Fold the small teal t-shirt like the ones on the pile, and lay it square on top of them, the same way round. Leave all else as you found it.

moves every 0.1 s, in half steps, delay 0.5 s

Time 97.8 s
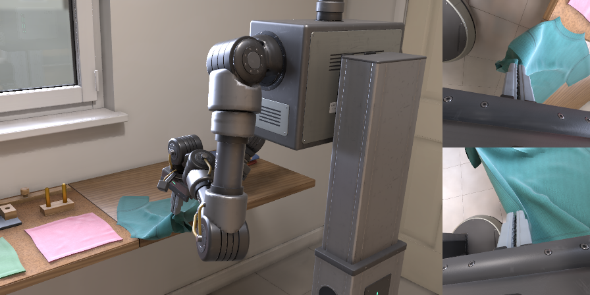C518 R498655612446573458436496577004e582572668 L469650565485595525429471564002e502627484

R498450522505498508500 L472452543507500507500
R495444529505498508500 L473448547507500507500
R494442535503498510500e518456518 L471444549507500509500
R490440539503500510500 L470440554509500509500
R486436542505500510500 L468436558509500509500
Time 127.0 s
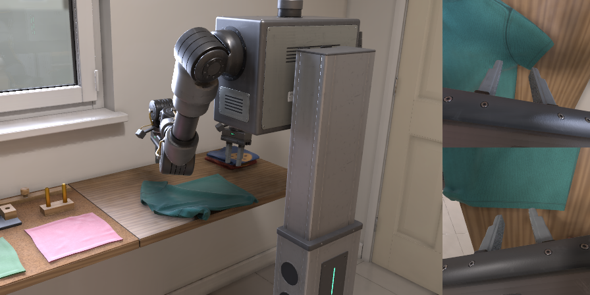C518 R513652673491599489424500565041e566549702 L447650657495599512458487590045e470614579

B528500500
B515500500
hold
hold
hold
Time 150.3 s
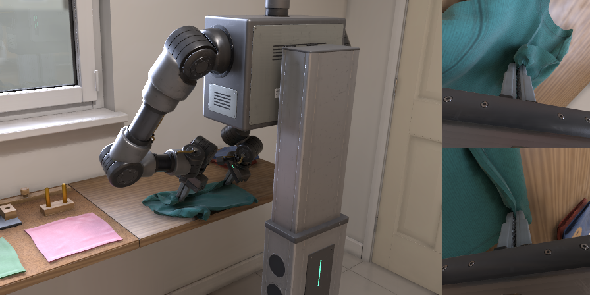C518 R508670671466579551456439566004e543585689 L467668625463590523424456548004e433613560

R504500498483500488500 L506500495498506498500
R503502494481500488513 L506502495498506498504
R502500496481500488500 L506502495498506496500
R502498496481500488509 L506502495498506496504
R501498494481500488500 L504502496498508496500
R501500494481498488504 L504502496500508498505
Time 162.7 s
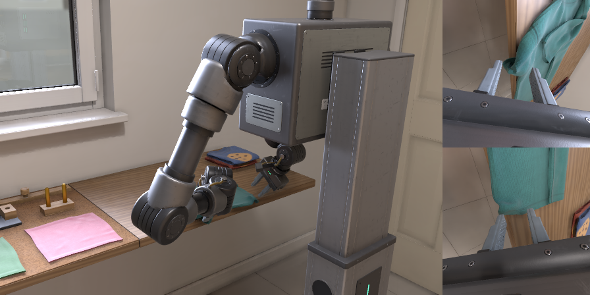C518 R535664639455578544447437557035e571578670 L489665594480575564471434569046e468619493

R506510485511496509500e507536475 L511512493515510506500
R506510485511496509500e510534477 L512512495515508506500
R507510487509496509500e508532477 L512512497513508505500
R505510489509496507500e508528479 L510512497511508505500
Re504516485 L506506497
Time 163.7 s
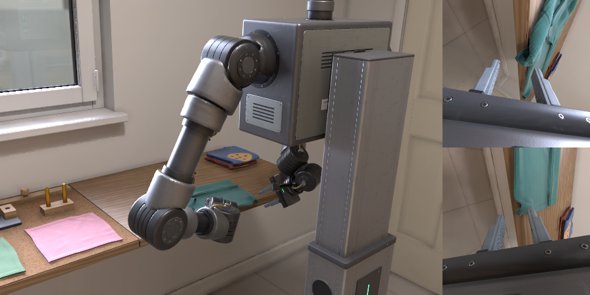C518 R539669631439560552455420539037e569594658 L495671589485554583490416553053e468617483

hold
hold
hold
R498500500 L500500502
R498502502500502500500 L501502506502498500500
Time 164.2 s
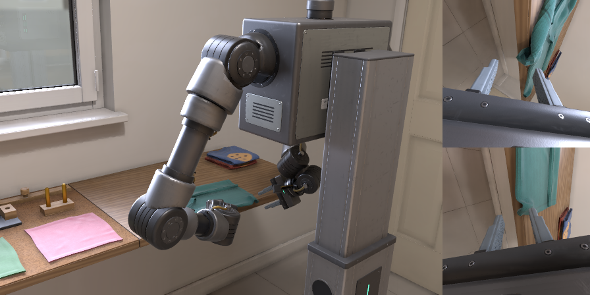C518 R540669631438559552455419538041e569594657 L495671589486553583491415552058e468617483

R496504504 L501504510502496500504
R497506506500502500500 L503506510500496500500
R497506506 L503504512500496500500
R497506506500502500500 L501504512500496500506
R495506507 L499504512500496500500
R495506507502502502500 L501504512502496500500
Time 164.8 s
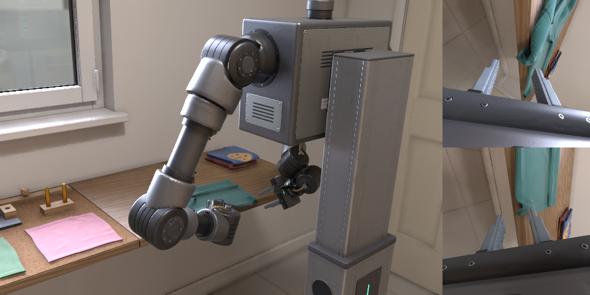C518 R539670631438558552455419538038e569594657 L495671590485553584491415552055e468617484

R495504507502502502505 L501502514502496500500
R497504506 L499502512500496500500
R495504509 L497502512500496500500
R493504509500502500497 L497502512500496500505
R493504507 L498502514
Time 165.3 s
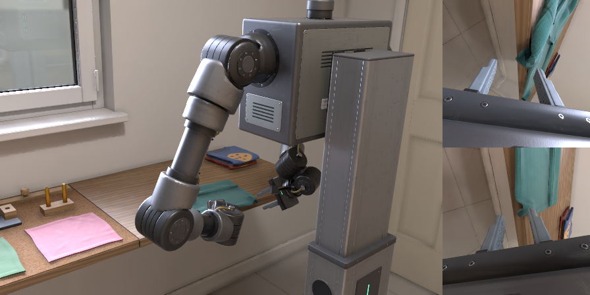C518 R538671632439558553456419538038e567594656 L495672592483553583489415551061e472619486

R494504505 L497502512500498502500
R497502506 L497502512502498502500
R497502506500502500500 L499502512502496500500
R497504506 L497502512e501506514
R497504506 L497502512500496500500e500506514
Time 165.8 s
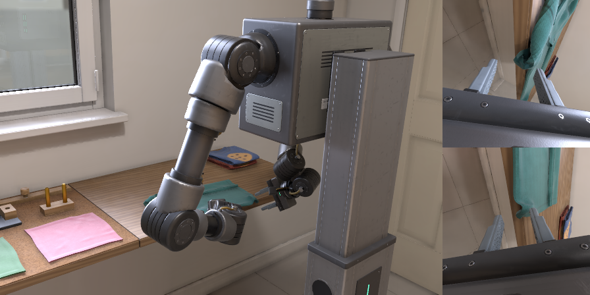C518 R537672634439557555457418538043e566594656 L495673596480552583487415550061e474621488

R495502509 L497500510500496500505
R495500509 L497500510
R495500507502502502500 L497500512500498500500
R494502505 L497502512500498500500
R495502507 L495500513
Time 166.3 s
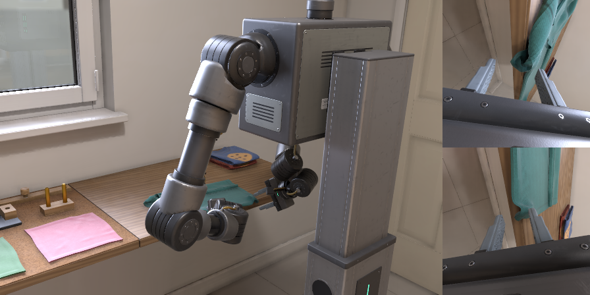C518 R536673636440557555458418539040e564593655 L495674599478551583486414549066e476622491

R495502509 L495500511500498500500
R493502507500502500500 L495500511502496500500
R492502505500502500504 L495500511502496500505
R494500505 L495500511
R495500507 L495500513500498502500
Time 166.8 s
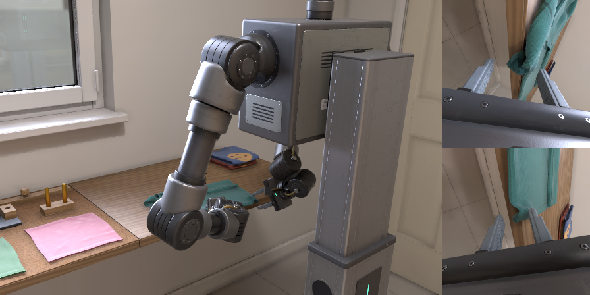C518 R534674638440556556459417538040e563593655 L494674602476551582485414549071e477623494

R495500507 L495502511
R495502507500502500500 L495502511500498500500
R495502507 L495502511500498500500
R495500507 L495500511500496500500
R495500507500500500503 L495500511
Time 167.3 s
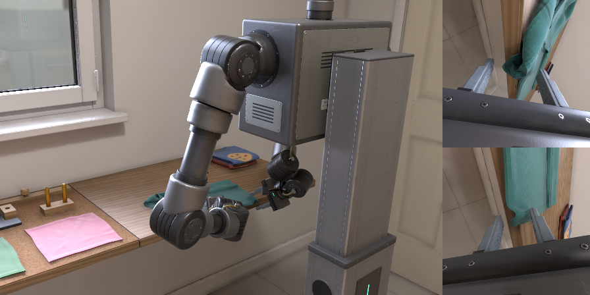C518 R533674639440556557459417539044e561592655 L493674604474550582484414548072e478624496

R494500505 L495498513500498500503
R494500503500502500497 L495498511500498500497
R498498500 L496496502
R502498500500500500500 L498496498500500500497
R502496500500498500497 L500494496500500500497
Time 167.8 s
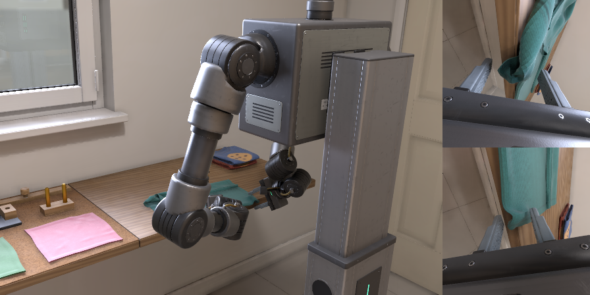C518 R532674641441556558460417539044e559591655 L491674607472550582484413547076e479625499

R500496500500500500497 L500494496
R500496500 L500494496500500500497
R500496500500500500497 L502496496
R500496500 L502496496500500500497
R502496500500500502497 L502494496
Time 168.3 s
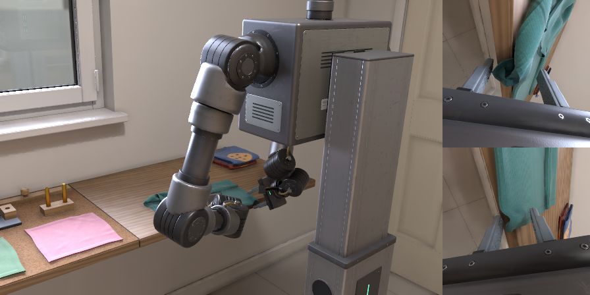C518 R531674642441556558460417539044e559590655 L490674609471550581483413547072e479625500

L500494498500500500497
R502498498500500500497 L500494498
R502498498 L502494498500500500497
R502496498500500500497 L502494498
R502496500 L502494498500500500497
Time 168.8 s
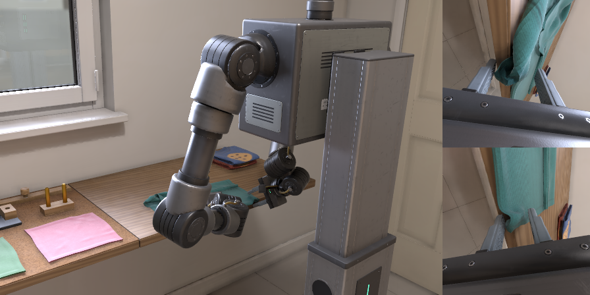C518 R531673642441556558460417539038e560590656 L490673608471550581483413547064e479625499

R500496500500500500497 L502496498
L502498498500500500497
hold
L500500500502500500497
hold
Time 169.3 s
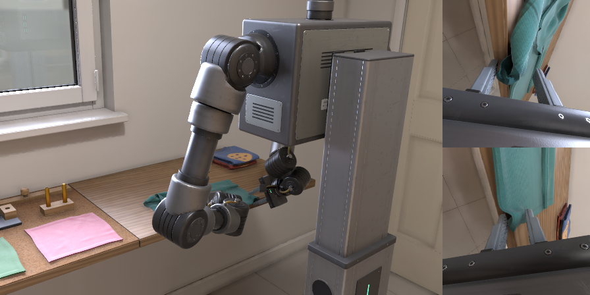C518 R531672641441556558460417539029e561590656 L491671607471550581483414547058e479624498

L500500500500500500497
R500500500500500500503
L500498500500500500497
hold
R500500500500500500497 L500500500500500500497
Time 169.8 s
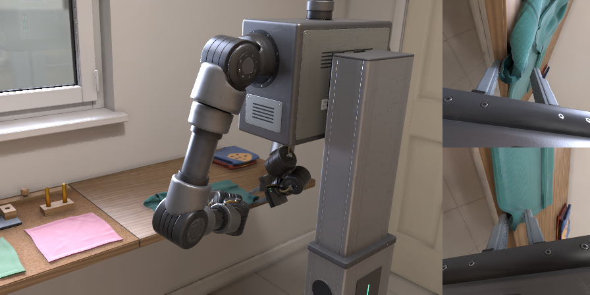C518 R531672641441556558460417539026e561590657 L491671607471550582483413547049e479624498

hold
L500500500500500500497
hold
L500500500500500500497
R502500498500500500497
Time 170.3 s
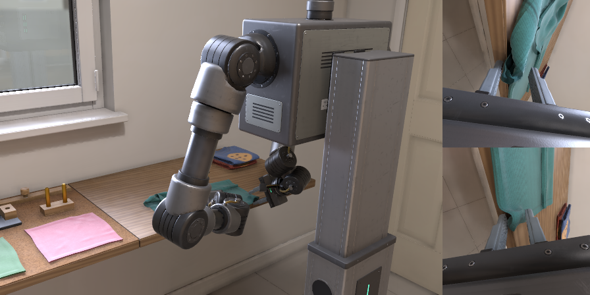C518 R531672641441556558460417539029e561590657 L491670607471550582483413547043e479624498

R502500496 L498498500500500500497
R501500494500500500497 Le492498505
R502500496 L498500498500500500497
R502500498500500500497 L500502498
L502502500500500500497
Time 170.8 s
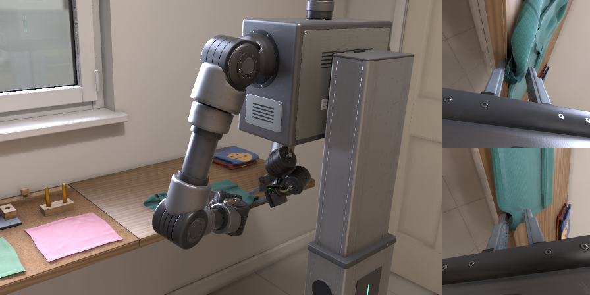C518 R531672641441556558460417539026e561590657 L491671607471550582483413547034e479624498

R502500500500500500497 L502502500
R502502500 L502502500500500500497
R502502500500500500497
L500502498500500500497
R500502500500500500497 L500504498
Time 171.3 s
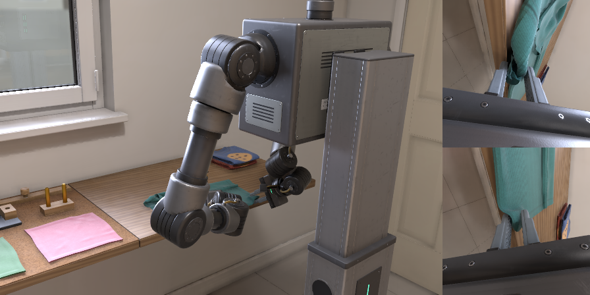C518 R532672640441556558460417539017e562590657 L490671607471550582483413547028e478624498

L500504498500500500497
R500500498500500500497 L500504498
L500502498500500500497
R502500498 L500502498
L502502498500500500497
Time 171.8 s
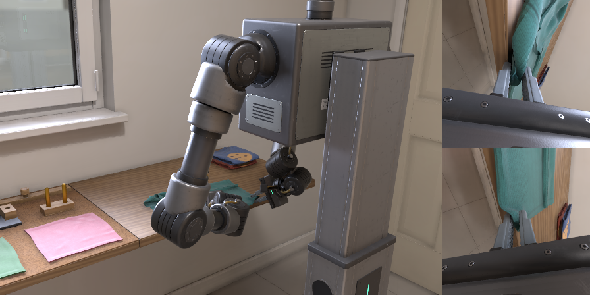C518 R532672640441556558460417539012e562591656 L491671607471550582483413547019e478624498

R502502500
R500502500500500500507 L502500498500500500497
hold
R502500500 L500500500500500500497
L500500500
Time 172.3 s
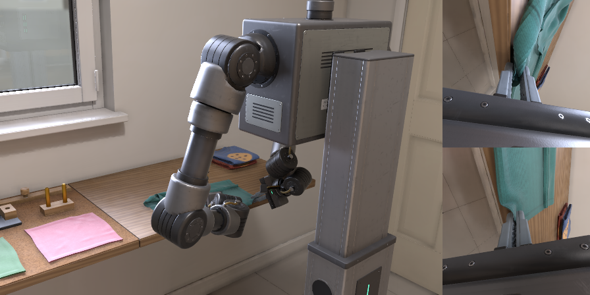C518 R532673640441556558460417539003e562591656 L491672606471550582483413547013e478624498

hold
hold
hold
L500500500500500500507
hold
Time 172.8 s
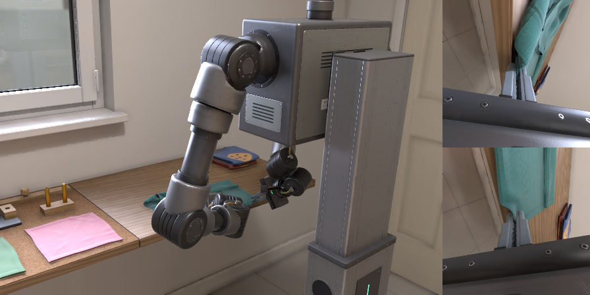C518 R532673640441556558460417539003e562591656 L491672606471550582483413547004e479624497

hold
hold
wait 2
Le495498507
Le476494521
L500500500e461490534
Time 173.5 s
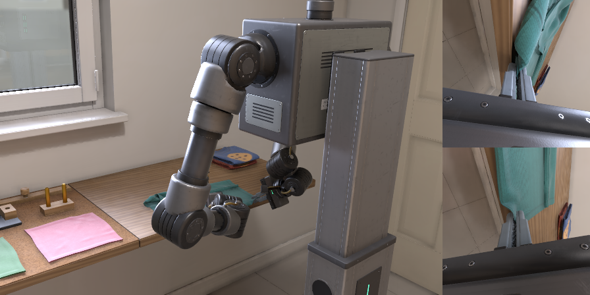C518 R532673640441556558460417539003e562591656 L491672606471550582483413547004e479624497

Le454488543
Le455488547
Le459486549
Le463486552
L500500500498500500500e467484552
R500496500498502496500 L498496502494498499500e478488543
R498492500493504493500 L496492504488494497500e489494527
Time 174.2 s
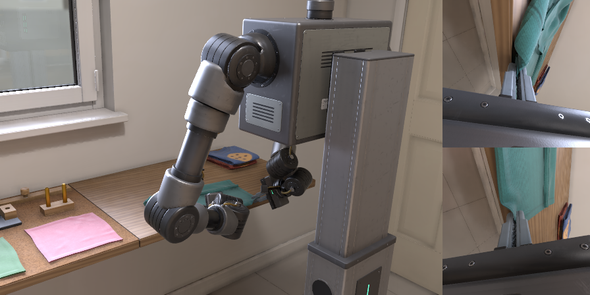C518 R532673640441556558460417539003e562591656 L491672606471550582483413547004e472623503

R498490502491506489500 L498488504483492496500e498498518
R498490502489506487500 L498488504483492496500
R498490502487506487500 L498488504483492494500
R498490504487504487500 L497488506483492494500
R497490506487504487500 L495486507483492494500
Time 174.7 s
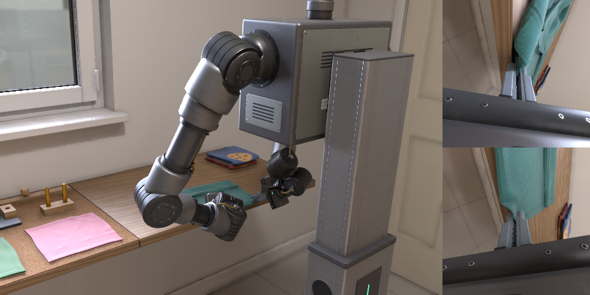C518 R532673640441557558460418540003e562591656 L491672606471551581483414548004e464619515

R497490506485504488500 L493486509483492494500
R497492506484504486500 L493486511483490494500
R497492506484504486500e496470519 L493486511483490494500
R495494509484504486500 L491488511483492494500
R495494509485504488500e492460521 L491490511483492494500
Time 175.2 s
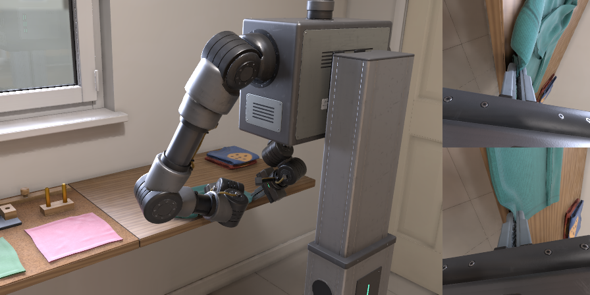C518 R532670641451568554454427550003e567587662 L490669607468563571475422558004e463619519

R493496509485504488500e513472523 L491492511485492494500e495492531
R493496507482504486500e518478520 L495492509485492492500e491488529
R493494509482504486500 L493490511483492492500e498492522
R493492509483504488500 L491490513483492492500
R493494509485504488500 L491494513485492492500
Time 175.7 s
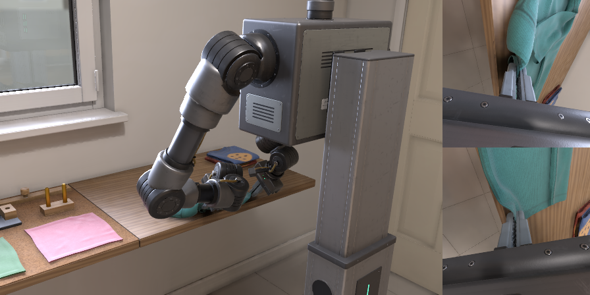C518 R531668643461579546448439560003e566579667 L488666610467574559467433566004e464618525

R493494509485504488500 L491496511485492492500
R495496509482504486500 L489496513485492494500
R495496511482504486500 L489496513485492494500
R495496513482504486500 L488496515485492492500
R495496511483504488500 L489496513483492492500
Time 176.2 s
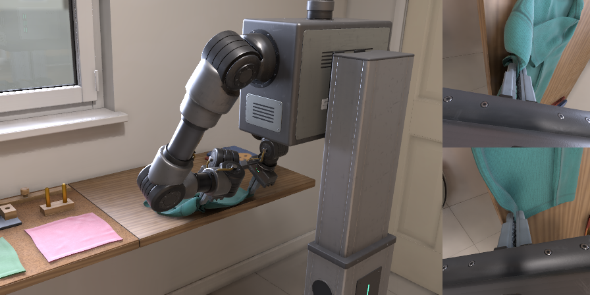C518 R529667645472589536444455569003e568572672 L486663613468583546458445572004e465617531

R493496511483504488500 L489498513485492492500
R493498509481504488500 L489500513485492492500
R493500509480504486500 L491502513485492490500
R497500508482504486500 L491504511485492492500
R495500509483504488500 L489504511485492492500
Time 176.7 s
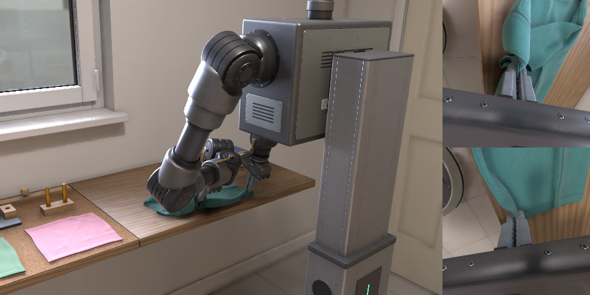C518 R528666647484596523442472577003e570567675 L484662616472590532450457575004e471619534

R495502509483504488500 L489504513485492492500
R495504509481504488500 L489504513487494489500
R493504507481504488500 L493506513487494489500
R494504503487502491500 L495504507491494493500
hold
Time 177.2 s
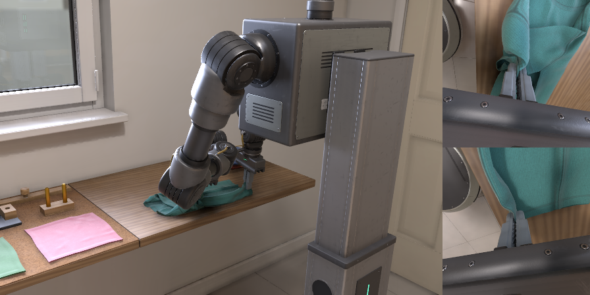C518 R526666649495600508443490582003e570564677 L481663619477596518442472576004e477619541

hold
hold
hold
hold
R500500502
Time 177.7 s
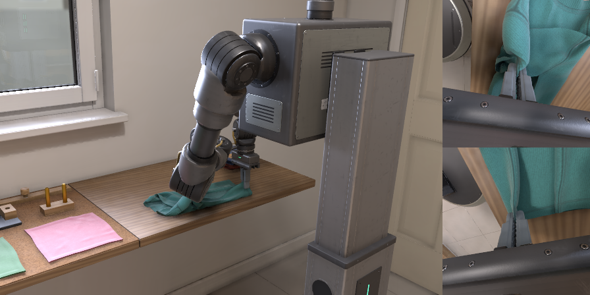C518 R525667651505600493445508583003e568563676 L479664622484599506436485575004e483618548

R500500502
R500500502 L500500500
hold
hold
R501504506491502495500 L498500504493498495500
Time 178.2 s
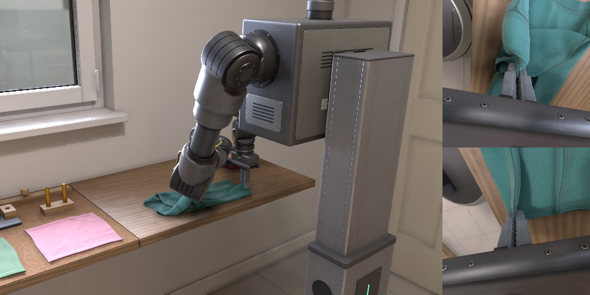C518 R525667651505600493445509583003e568563676 L479664622484599506435485575004e482618548

R499506510483504490500 L495500509489496491500
R495504511479506488500e477498490 L493504511485494488500
R495504507481504488500 L495508511485492490500
R494504505481504488500 L495508507487492489500
R498504504481502488500 L492508505487492489500
R498504502481502488500 L494510505487494489500
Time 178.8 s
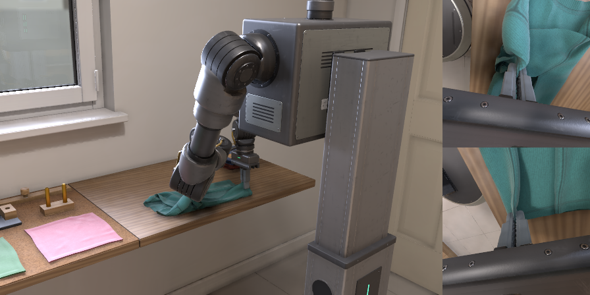C518 R525667652506599492446510583003e568564676 L479664622485599505435487575004e483618549

R498506504481504488500 L496510504487494489500
R498510502481504488500 L499510506487494489500
R498508502483504488500 L498510504489492489500
R498504500489502493500 L500508502493496493500
R498500500496500496500
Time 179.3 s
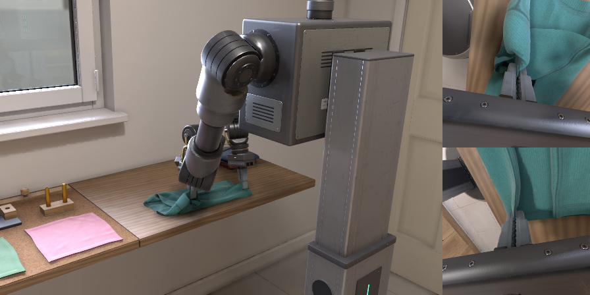C518 R524668654515595474451530582003e562564672 L477666624495600492430502571004e487614557

hold
hold
hold
R500502502504500504514 L498498500502500502515
R498502504511500507508 L496498500506500503509
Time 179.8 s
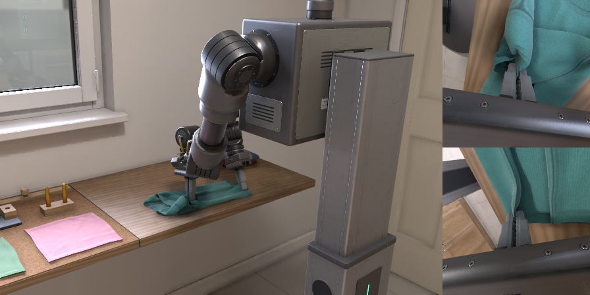C518 R524670654523588459457547577003e552568665 L477668625505598482427516567004e491610565

R498500504513498509500 L496496502507500505500
R498498504513498509500 L498496502509502505508
R498498504513498509504 L498496502509502505500
R497498506513500509508 L498496502509500505509
R495498507515500508500 L496494502507500505500
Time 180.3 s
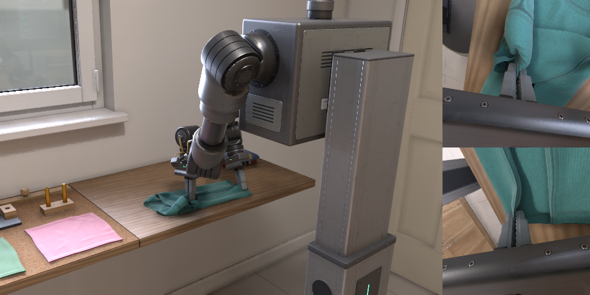C518 R524670654523589460456546577007e552568664 L477668625504598482427515567004e491610564

R494498505515498508504 L496494502507500505505
R496500504513498509500 L496494502509502505500
R498500502513498509505 L498496502509502505504
R498500502513498509500 L496496502509502505500
R498498504513498509504 L496496502507500505505
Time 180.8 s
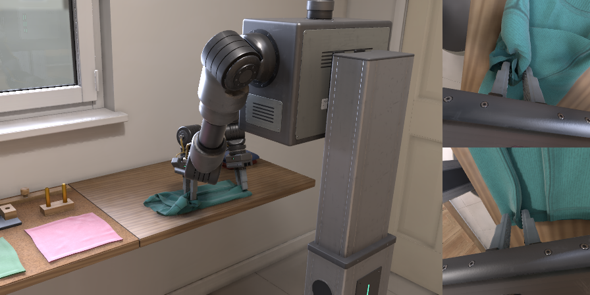C518 R523670656517594471452534581019e559566670 L476667626500599489427507568022e490612561

R497498506513500509500 L496496502509500507500
R496498504513500509500 L496496502509500505500
hold
hold
hold
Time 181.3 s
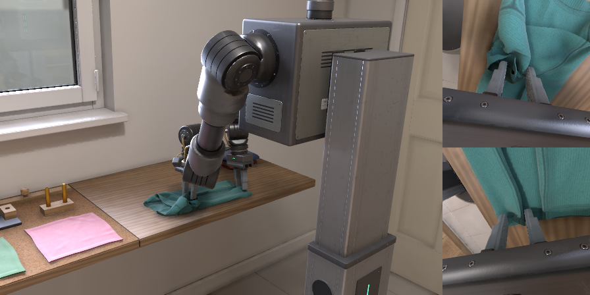C518 R522670657510598483449520584028e564565673 L475666627495600496428499569031e489614558

hold
hold
R500498498 L502498500500500502500
hold
hold
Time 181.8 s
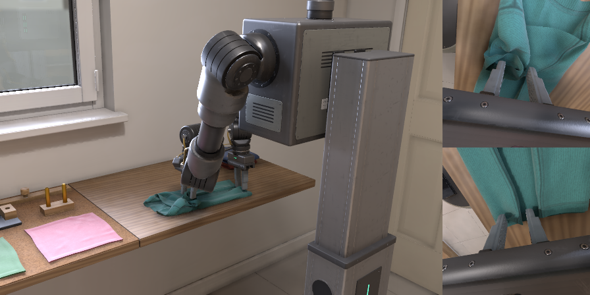C518 R522669658505599491448511585032e566564675 L475665627492600501428493569036e488615556

hold
R500502500509498505500 L498498500500502500504
R500502502515498508503 L498494500
R504504502517498510500 L498490500502502500500
R504504502517498510496 L500490500
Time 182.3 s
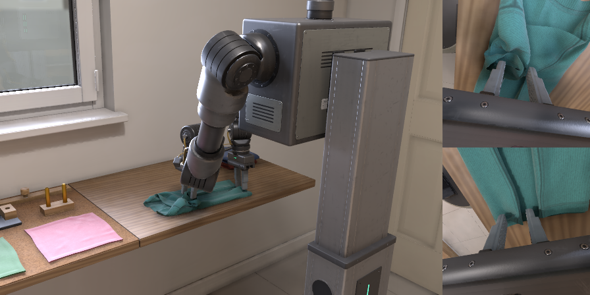C518 R522669658505599490448511585032e566564675 L475665627491600501428493569036e488615556

R504506502517496510500 L500492500502502502500
R502504502517496512495 L502492500502502502500
R500504502517498512506 L502492500504502502500
R502504504517498510500 L502492498502502500503
R499502506513498509500 L502492496502502500500
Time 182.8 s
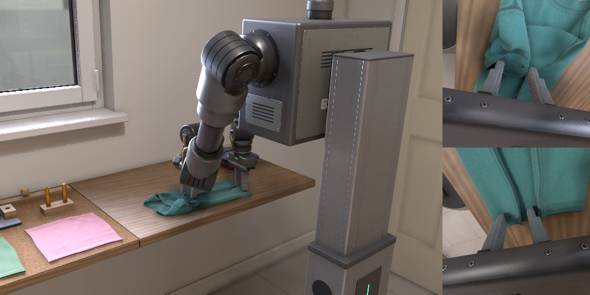C518 R522670658501600498447502585035e568565675 L475664627491600501429493570040e487615556

R493500509511498507500e496496500 L502492496502502502500
R491498511509500505500 L502492496502502502500
R491498511507500505500 L502490496502502502503
R493498511506500503500 L502490496504502500500
R491500511506500503500 L504492496504502500500
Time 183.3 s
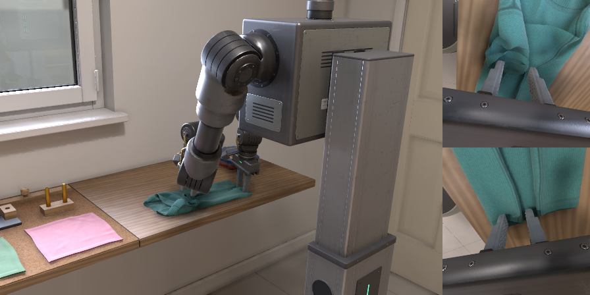C518 R522671658491599513445484582031e571566676 L475662627490599504430490571042e486616554

R491500513 L504494496502502502500
R491502513 L502494496502504502504
R491500511500500502497 L502494496
R489500509500500502509 L504494496502502500500
R489500511 L506494495504502502500
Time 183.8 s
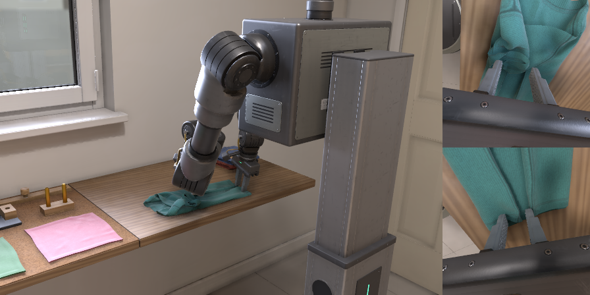C518 R521671661487597520446476580031e571566676 L475660626489599506431488572046e483616552

R489500509 L505496493504502502503
R491500509 L505498491502502502500
R491498509 L505496491502504502500
R493490511498500498500 L505496493
R495478509498500496504 L503496492502502500503
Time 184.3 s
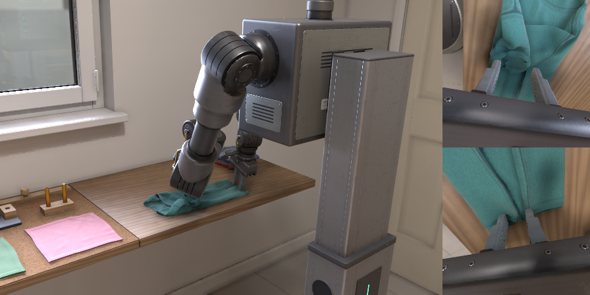C518 R518671664485596522446474580027e570566676 L476658625489599509433486573050e482617550

R499472508496500496500 L503498492502502500500
R499470506 L503498492504502502500
R497470508496500498500 L503498494
R497470506496500496504 L503498494502502502503
R497470508496500496500 L503498494502502500500
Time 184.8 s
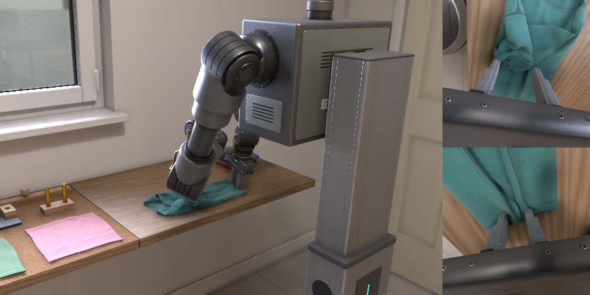C518 R516670666486597521446474580030e569565676 L477657624488599512435483574053e480618547

R497468508496500496500 L503498494502502500500
R497468508496500496500 L503500492502502500500
R497470508e494472505 L503500494
R498482504498500498500 L502500496
R498494502498500498505
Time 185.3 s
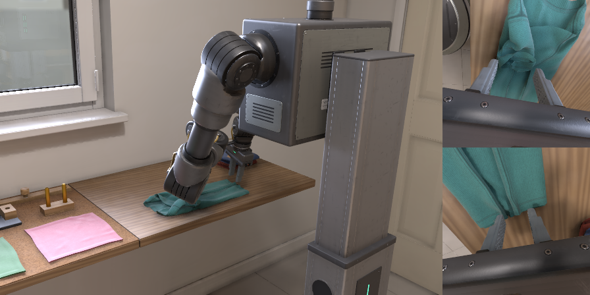C518 R515663668488598518445478581038e570560678 L478657622487598514436481575059e479618545

hold
R500500500500500500500
hold
hold
hold
